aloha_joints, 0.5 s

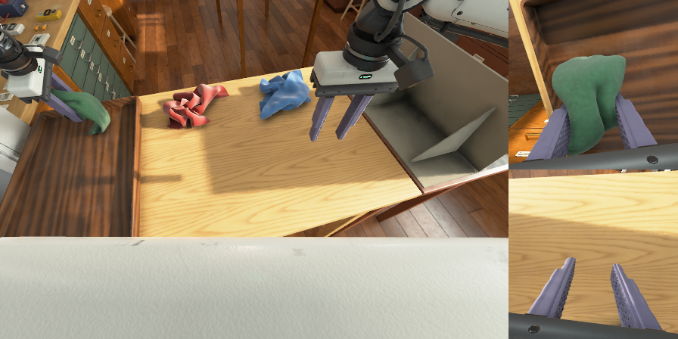R joints 95 41 -86 110 -83 96 -116, 420 -160 178, 0 0 -100, -8 100 0, 49. L joints 79 57 -77 58 -104 78 -75, 586 538 90, 21 12 -97, -95 -22 -23, 47. Torso joints 355. Base. Head 0 60. Camera 137 0 507, 50 0 -87, 0 -100 0
[1.374, 0.994, -1.351, 1.018, -1.818, 1.355, -1.304, 0.37, 1.663, 0.723, -1.495, 1.916, -1.457, 1.677, -2.019, 0.39, 0.355, 0.000, 0.000, 0.000, 0.001, 1.046]

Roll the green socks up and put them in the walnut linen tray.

[1.321, 0.954, -1.347, 1.021, -1.793, 1.310, -1.257, 0.37, 1.663, 0.723, -1.495, 1.917, -1.457, 1.677, -2.019, 0.39, 0.354, 0.000, 0.000, 0.000, 0.001, 1.046]
